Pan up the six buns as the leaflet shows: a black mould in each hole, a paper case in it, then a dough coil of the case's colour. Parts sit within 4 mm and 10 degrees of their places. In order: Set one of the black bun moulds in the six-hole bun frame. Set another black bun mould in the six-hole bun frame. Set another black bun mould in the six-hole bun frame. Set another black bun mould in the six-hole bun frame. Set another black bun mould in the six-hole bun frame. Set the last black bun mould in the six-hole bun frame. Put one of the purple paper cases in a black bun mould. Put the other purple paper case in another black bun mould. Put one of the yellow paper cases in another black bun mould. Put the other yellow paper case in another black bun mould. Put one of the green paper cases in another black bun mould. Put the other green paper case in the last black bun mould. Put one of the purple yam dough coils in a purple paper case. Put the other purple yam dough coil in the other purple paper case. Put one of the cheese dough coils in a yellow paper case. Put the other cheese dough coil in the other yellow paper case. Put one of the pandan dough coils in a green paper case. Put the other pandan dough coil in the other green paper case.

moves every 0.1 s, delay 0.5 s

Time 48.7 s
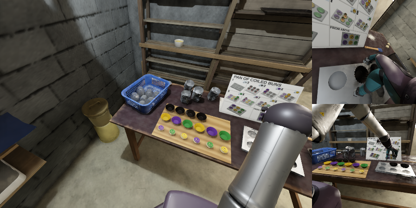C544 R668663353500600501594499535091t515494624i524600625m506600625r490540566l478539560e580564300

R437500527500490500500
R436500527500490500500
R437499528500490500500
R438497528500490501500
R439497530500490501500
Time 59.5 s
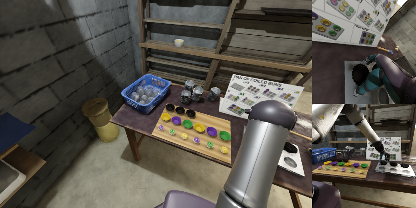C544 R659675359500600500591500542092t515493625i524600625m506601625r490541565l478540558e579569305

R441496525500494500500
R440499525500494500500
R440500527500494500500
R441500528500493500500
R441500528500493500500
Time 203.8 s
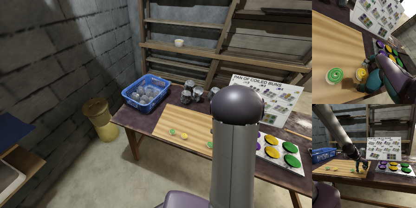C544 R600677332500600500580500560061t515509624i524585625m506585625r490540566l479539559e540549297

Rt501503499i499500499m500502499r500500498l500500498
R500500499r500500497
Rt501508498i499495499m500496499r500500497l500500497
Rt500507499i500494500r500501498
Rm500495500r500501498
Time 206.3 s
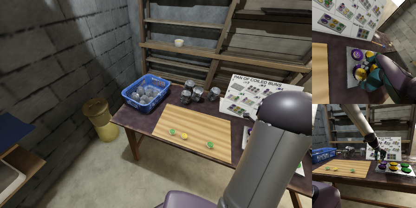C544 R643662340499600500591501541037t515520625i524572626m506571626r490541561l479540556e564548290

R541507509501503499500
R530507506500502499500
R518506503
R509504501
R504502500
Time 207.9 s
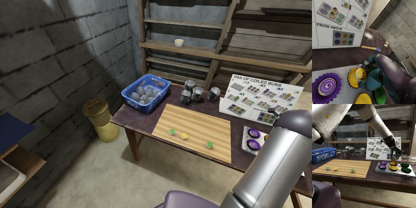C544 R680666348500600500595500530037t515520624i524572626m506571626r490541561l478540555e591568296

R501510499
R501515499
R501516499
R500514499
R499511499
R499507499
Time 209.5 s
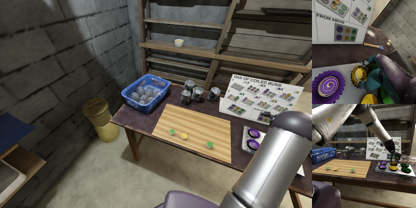C544 R680674348500600500595500530037t516520625i524572626m506571626r490541561l478540555e593572298

R499493499
hold
Rt500502500i500501500m500501500r500500502l500500501
Rm500501500r500499503l500500502
Ri500500499
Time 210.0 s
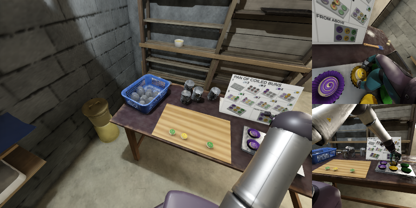C544 R680673348500600500595500530038t515518625i524573626m506572626r490541561l478540555e592572298

R499498499t500495500i500505500m500506500r500500502l500500502
R498491500t500489500i500511500m500512500r500500502
R494484500m500510500r500500502
R483478501501498500500l501500501
R469477500500497500500
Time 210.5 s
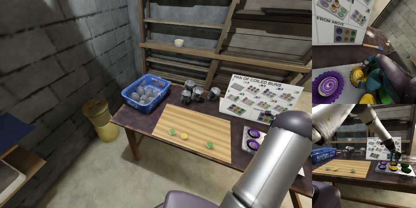C544 R680672348500600500595500530040t515519625i524575626m506574626r490540563l478540556e592571297

R454480501500495500500r500500501l501499501
R443485502500493500500
R436491502500492500500
R433495502500491501500
R433498501500491501500
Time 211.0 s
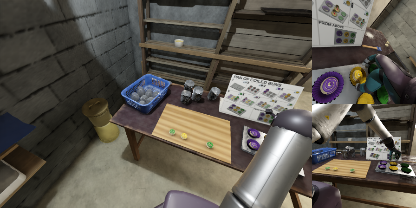C544 R677666348500600500595500531061t515509625i524585626m506585626r490540565l478540558e588565296

R434499501500490501500
R434500502500490500500
R433500504500489500500
R434499504499489500500
R435498504499488500500
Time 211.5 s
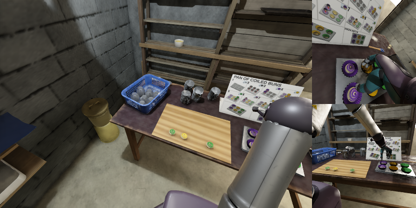C544 R652661350500600501591499541062t515508625i524585626m506585626r490540566l479539559e571553294

R434499504500488501500
R432501504500487501500
R433503504500486501500
R433504504500486500500
R433502502500485500500
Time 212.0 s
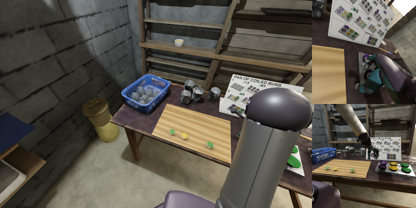C544 R626661351501600501584499554062t515508625i524585626m506585626r490540566l479539559e557547292

R432500501500485500500
R433498501500484500500
R434499501500484501500
R434500502500484501500
R435501502500484501500
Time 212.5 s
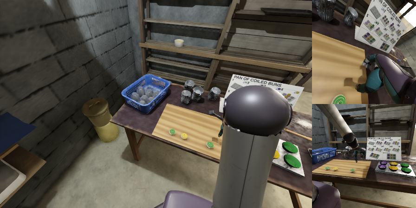C544 R593662354500600500570500571062t515508625i524585626m506585626r490540566l479539559e537543288

R440502501500485500500
R447503500500486500500
R459506500500489500500
R470508500500492501500
R482508500
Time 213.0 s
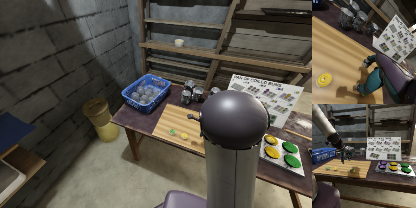C544 R564662355500600500551500586062t515508625i524585626m506585626r490540566l479539559e525541281

R491505500500498500500
R497502499500499500500
hold
hold
hold
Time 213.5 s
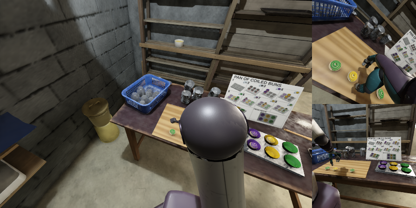C544 R544665356500600500536500593062t515508625i524585626m506585626r490540566l479539559e518543280

hold
hold
R501500499
R502500499
hold
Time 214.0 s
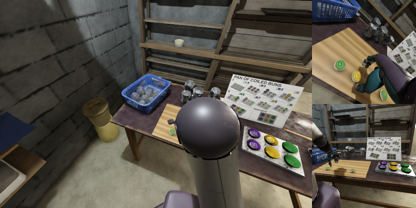C544 R542666356500600500534500594062t515508625i524585626m506585626r490540566l479539559e517543280

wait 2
R502507498
R503516498
R504524499
R503526500
R502522500e488517519
R501517499
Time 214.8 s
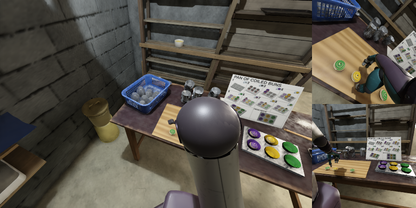C544 R543666356500600500534500594062t515508625i524585626m506585626r490540566l479539559e517543281

R500510498
hold
hold
R501499499
hold
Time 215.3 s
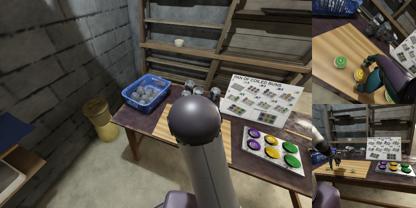C544 R544676356500600500534500594062t515508625i524585626m506585626r490540566l479539559e513550289

Rt500506500i500494500m500494500
Rt500512500i500488500m500488500
Ri500488500m500488500
Rt500510500i500488500m500487500
Rt500510500i500494500m500494500
Rt500500499i500499499m500499499
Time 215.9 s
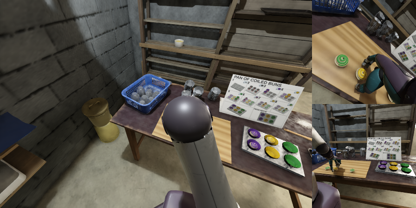C544 R544677356500600500534500594059t515509625i524584626m506584626r490540566l479539559e513551290

Rt500503499i499499499m500499499r500501498l500500499
Rr500500497l500500498
Rt500507499i499496500m500496499r500500497l500500497
Rr500500497
hold
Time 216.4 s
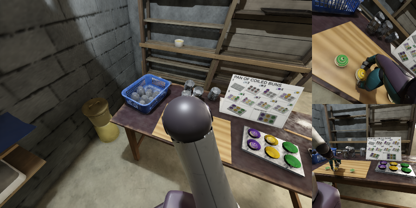C544 R544677356500600500534500594037t515519625i524572626m506571626r490540566l479539559e513551290

hold
R501492499t500505499r500501499l501501499
R501485500
R505474499500501500500
R510468498500503500500
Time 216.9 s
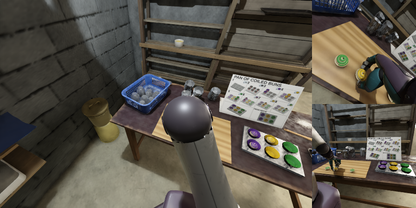C544 R544677356500600500534500594037t515519624i523572626m506571625r490540562l478540556e513551290

R524467495500506500500
R538472491500510500500
R552480488500513500500
R559486486500515500500
R563491484500516500500
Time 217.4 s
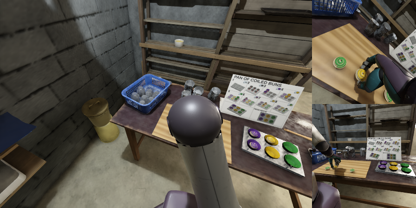C544 R545670356500600500535500594038t515518624i523571626m506570625r490541561l479541555e517546284

R564495483500517500500
R564497484500517500500
R564498485500517500500
R565499484500517500500
R567500482500517500500
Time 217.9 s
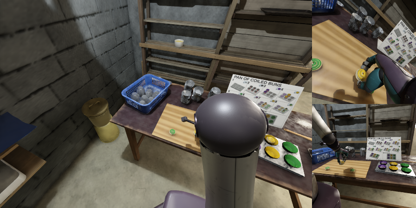C544 R566662352500600500553500585038t515518624i523571626m506570625r490541561l479541555e527540280

R569500482500516500500
R569500482500516499500
R566501484500515499500
R563502484500515499500
R563502484500514500500
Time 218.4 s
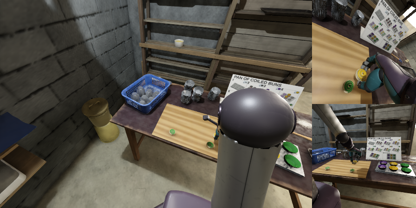C544 R595661345499600500573500569038t515518624i523571626m506570625r490541561l479541555e539540283

R565501484501514500500
R566499485501513500500
R565498486500512499500
R563499486500511499500e539513500
R562500486500511500500e540515499
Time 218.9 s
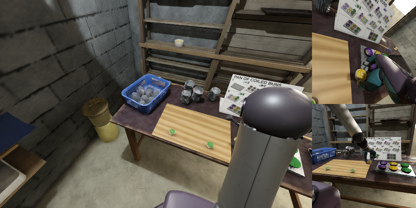C544 R621662339500600500585500552038t515518624i523571626m506570625r490541561l479541555e551543287

R558502486500510500500e538516499
R552504487500509500500
R540506490500506499500t501506499i500497499r500500499
R529506493501504499500
R516505496
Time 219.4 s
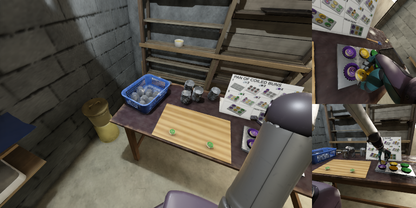C544 R652662332500600500594500533038t515518624i523571626m506570625r490541561l479541555e571549288

R507504497
R502502498500501499500
hold
hold
R499499500500500500500
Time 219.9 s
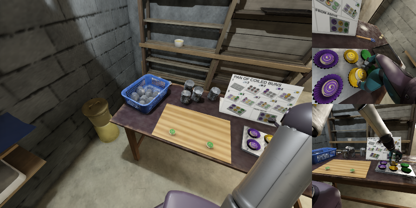C544 R668664328500600500597500525037t515518624i524571625m506570625r490541561l479541555e581554288

hold
R499500499
R499505499
R499511499
R498515499
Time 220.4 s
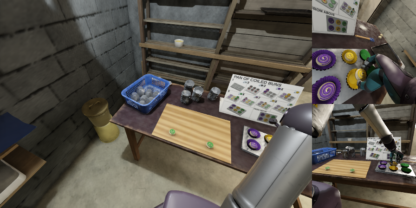C544 R669665328500600500597500524037t515518624i524571625m506570625r490541561l479541555e583556289

R498517499
R499515498
R500511498
R500506499
R499504499
hold
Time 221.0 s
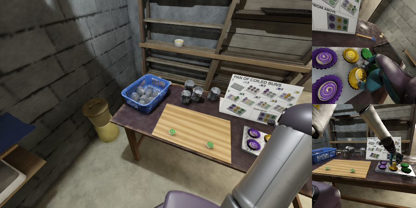C544 R669670328500600500597500524037t515518624i524571625m506570625r490541561l479541555e584558291

hold
hold
hold
hold
R499499500
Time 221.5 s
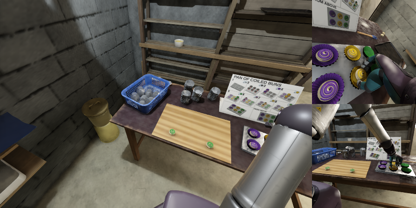C544 R669674328500600500597500524037t515518624i524571625m506570625r490541561l479541555e585560293

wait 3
R499498500t500503500i500498500m500499500
R499497500t501500500i500499500m500499500
R499494500t500498500i500502500m500502500
R499492500
R499493500
Rt500501500i500502500m500503500r500500501l500500501
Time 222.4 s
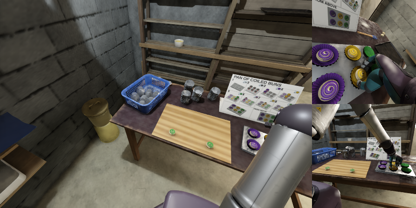C544 R669674328500600500597500524037t515518624i524571625m506570625r490541561l479541555e584560293

Rt500502500r500500502l500499502
Rr500499503l500498503
Rr500499503
R499498499t499495500i500506500m500506500r500500502l500500502
R498493499t499490500i500511500m500511500r500500502
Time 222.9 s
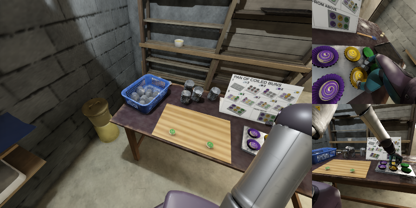C544 R669671328500600500597500524041t516516624i524573625m506572625r490541561l479541555e584559293

R495487499500499500500i500509500m500509500l500500501
R485481501500498500500
R472479504500496500500
R457481507500494500500
R445486508500492500500
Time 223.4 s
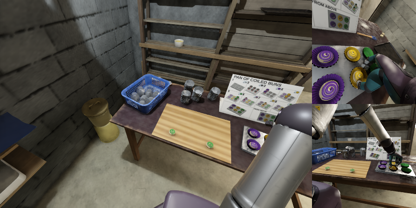C544 R668671328500600500597500524048t515515624i524578626m506578626r490540565l478539558e584559292

R439491508500491500500
R437496508500490501500
R436499508500489501500
R434500507500489501500
R434500506500488500500
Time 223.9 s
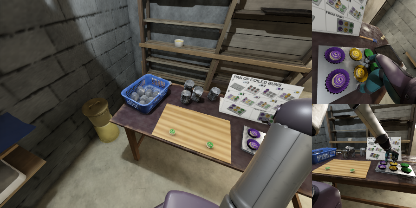C544 R658664330500600500596500529062t515508624i524585625m506585626r490540566l478539559e576552290

R435500506500487500500
R435499507500487500500
R434499507500486501500
R435499506500486501500
R437502505500485500500
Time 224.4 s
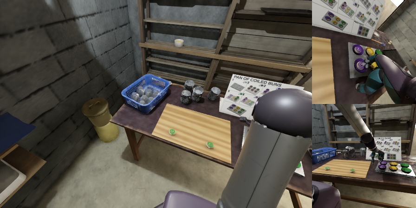C544 R630662334500600500590500544062t515508624i524585625m506585626r490540566l478539559e559545288

R443503506500486500500
R450505506500487500500
R462506505500490501500
R473508502500492501500
R484507502
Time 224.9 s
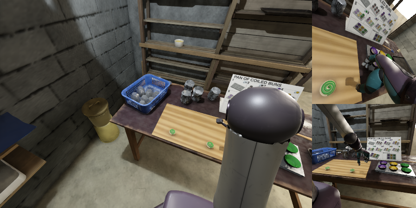C544 R599662338500600501578500563062t515508624i524585625m506585626r490540566l478539559e538541283

R492505500
hold
R500500499500500500500
hold
hold
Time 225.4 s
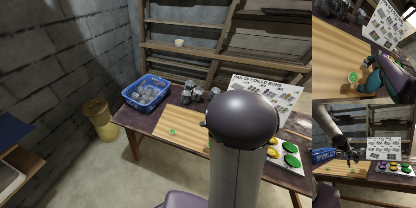C544 R583665340500600500568500574062t515508624i524585625m506585626r490540566l478539559e531541282

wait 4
R501500498
hold
hold
hold
R501507499
R500515500
R499524500
R498527499e491520529
R498524498
